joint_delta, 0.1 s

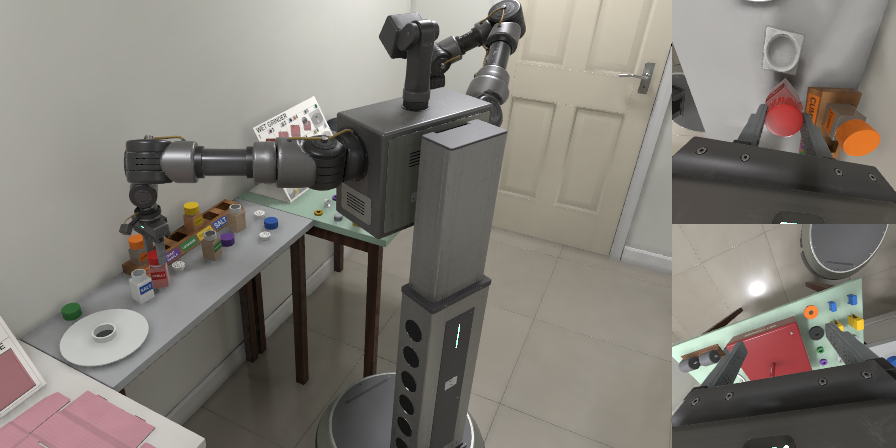R joints -36 130 32 137 -59 14 145, 370 -370 262, 0 1 -100, -31 95 0, 110. L joints 100 63 -124 85 -65 6 36, 478 551 99, 1 0 -100, 97 24 0, 46. Torso joints 756. Base. Camera -905 927 996, 70 -51 -51, -59 -81 0

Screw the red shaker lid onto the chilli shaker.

R499503502498501502502500 L489499503495507499203487 B500500500
